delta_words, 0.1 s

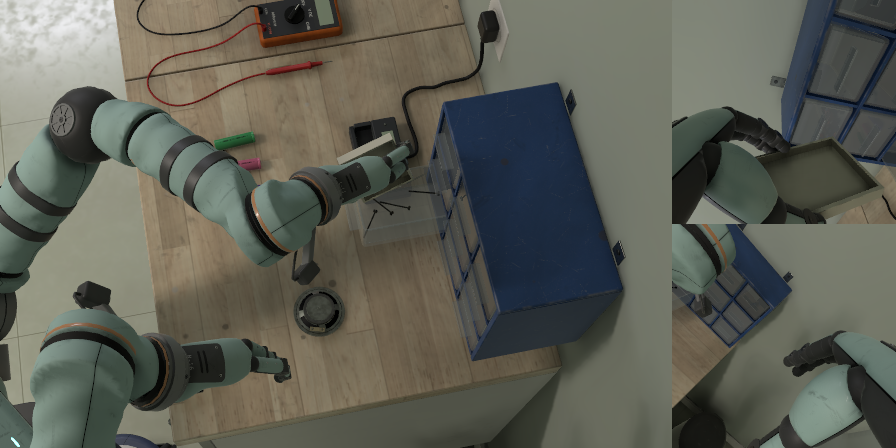R -103 943 207, 0 100 0, 98 0 19, 81, tips 13 -10 103, 18 89 104, 3 89 105. L 45 1075 489, 11 81 57, -91 31 -28, 62, tips 12 -4 105, 18 -75 106, 4 -82 105. Camera 1427, 0 93 36, 100 0 0

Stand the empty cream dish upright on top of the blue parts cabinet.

R right 0 tipaway 0 L right 9 up 25 near 7 tipnear 12 ccw 3 tipright 7 close 14t500484499i499507501m500510499
